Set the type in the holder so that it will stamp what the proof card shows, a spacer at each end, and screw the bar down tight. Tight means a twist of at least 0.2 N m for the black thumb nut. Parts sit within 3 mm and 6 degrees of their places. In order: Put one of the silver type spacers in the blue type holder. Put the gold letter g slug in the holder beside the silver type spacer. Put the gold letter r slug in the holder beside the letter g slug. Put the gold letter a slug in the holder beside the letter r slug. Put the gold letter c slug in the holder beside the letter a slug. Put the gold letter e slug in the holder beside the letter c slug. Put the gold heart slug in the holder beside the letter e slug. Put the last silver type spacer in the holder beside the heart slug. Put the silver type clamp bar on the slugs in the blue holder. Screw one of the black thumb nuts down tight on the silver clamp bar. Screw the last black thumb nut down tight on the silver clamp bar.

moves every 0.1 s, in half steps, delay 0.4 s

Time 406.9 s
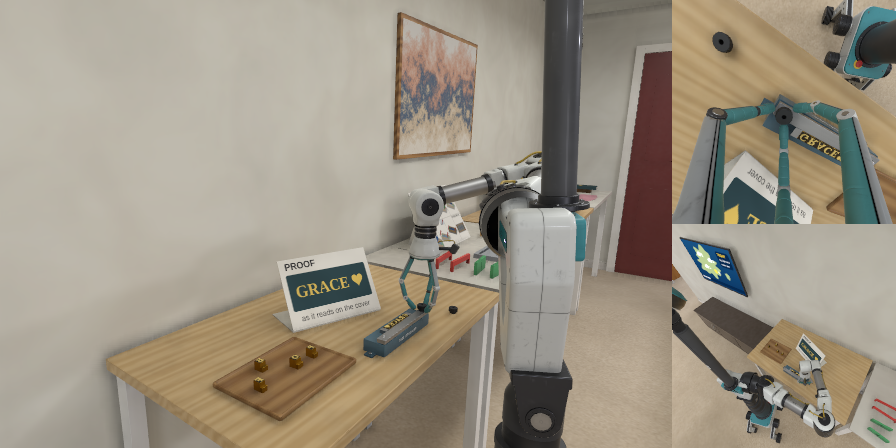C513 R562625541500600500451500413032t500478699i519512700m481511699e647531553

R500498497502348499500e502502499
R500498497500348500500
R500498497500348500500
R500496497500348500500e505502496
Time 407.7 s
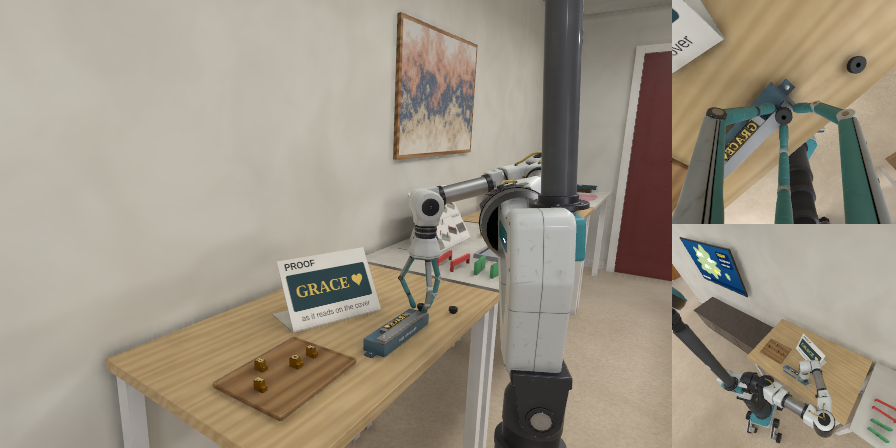C513 R562625541500600500595500468032t500478699i519512700m481511699e648531553

R500498497500348500500e503504498
R500498497500348500500
R500498497500348500500
R500496497502348499500e504500499
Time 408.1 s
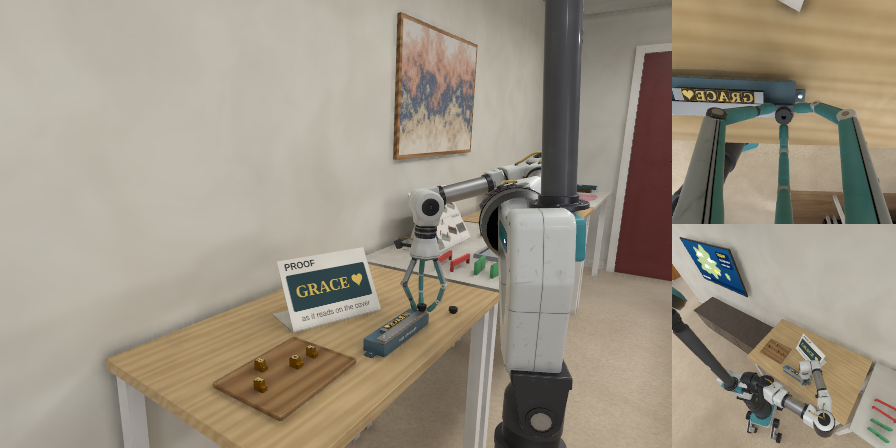C513 R562625541500600500585500552032t500478699i519512700m481511699e648531553

R500496497502348499500
R500498497500348500500
R500498497500348500500t500505500i496497500m504498500e505502496
R500498497500350500500
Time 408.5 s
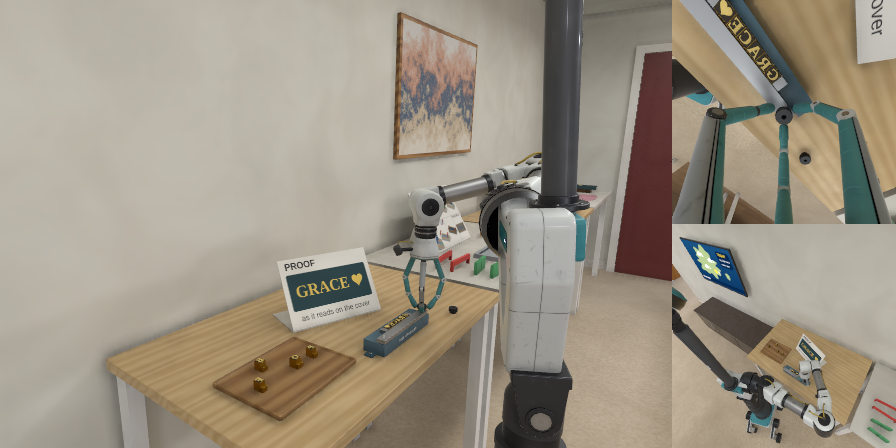C513 R562625541500600500514500599032t500478699i519512700m481511699e647531553

R500498497500376500500t500505500i496497500m504498500
R500498497500422500500t500501500i499499500m501500500
R502498499500490500500t500504499i494496498m505497499
R502498499500560500500t500507497i490494496m510495496e503504498
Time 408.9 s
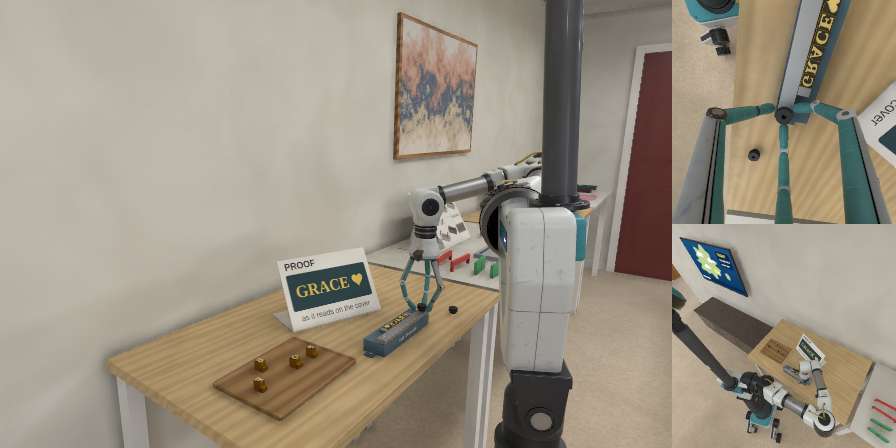C513 R562625541500600500433500574030t500479699i518511700m482510699e647531553

R502498499500612500500
R500498497500638500500t500508498i489495496m509494497
R500496497500648500500i488497496m507493497e503500498
R500496497500650500500t500508498i486497496m508492497
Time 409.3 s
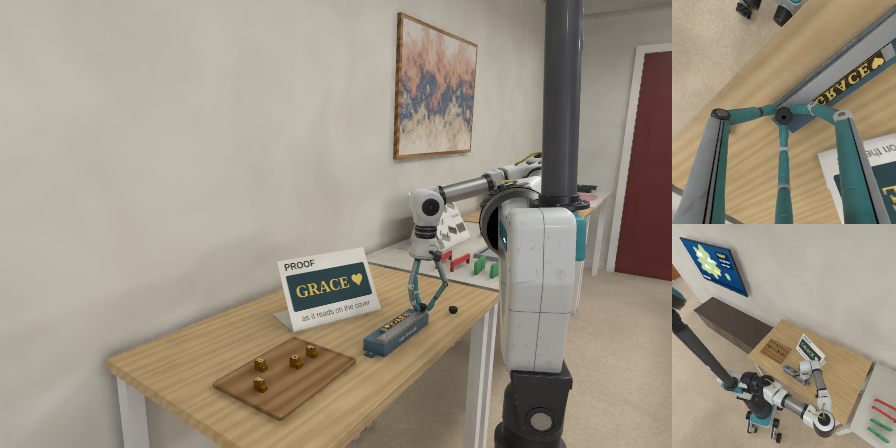C513 R562625541500600500405500531023t500482700i515509700m484509699e648531553

R500496497500650500500t500509497i485496495m510491496
R502496499500650500500t500510497i484494495m512490496e505500496
R502498499500650500500m512491495
R502498499500650500500i484495495
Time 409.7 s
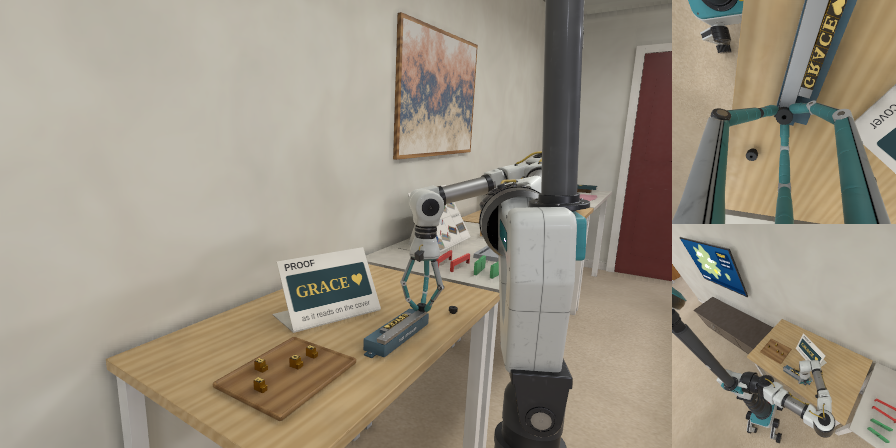C513 R562625541500600500447500585020t500484699i515507699m486509699e648531553

R503498498500650500500e505500496
R502496496500650500500
R502496496502652499500e504504499
R502496496502652499500
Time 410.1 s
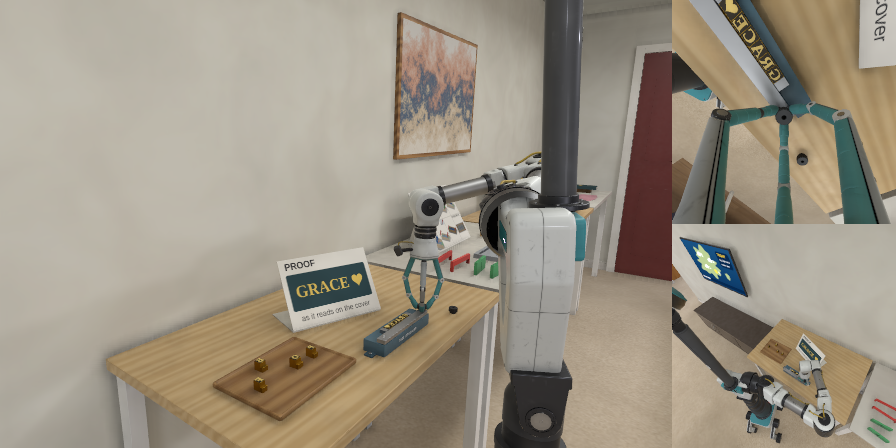C513 R562625541500600500531500595020t500484699i514507699m486508699e647531553

R502498496500650500500
R502498496501650502500e505500496
R502496496501650502500
R502496496500650500500
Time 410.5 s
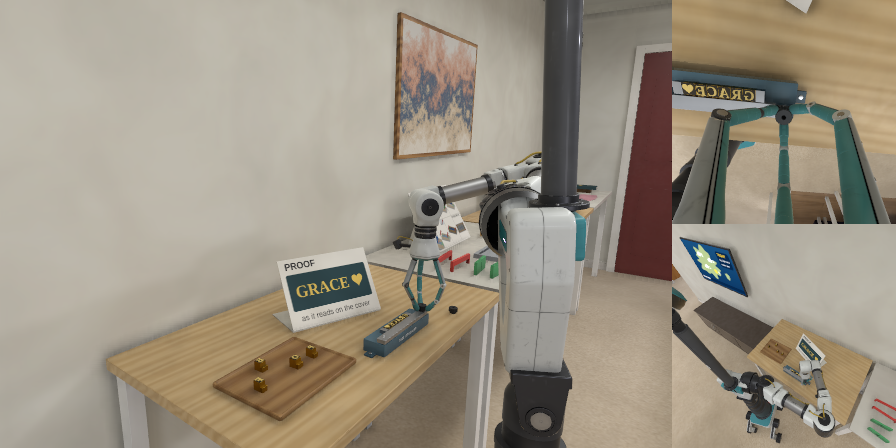C513 R562625541500600500593500538020t500484699i514507699m486508699e647531553

R500496497500650500500e502500499
R500496497500650500500
R500498497500650500500
R500498497500652500500e503500498
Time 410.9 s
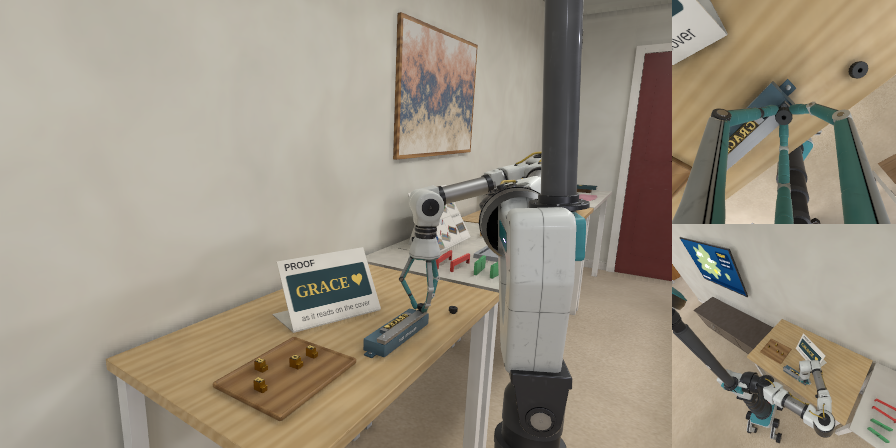C513 R562625541500600500589500454020t500484699i514507699m486508699e648531553

R500498497500652500500
R500496497500652500500e503504498
R500496497501650502500
R500498497501650502500i485496495m513490495
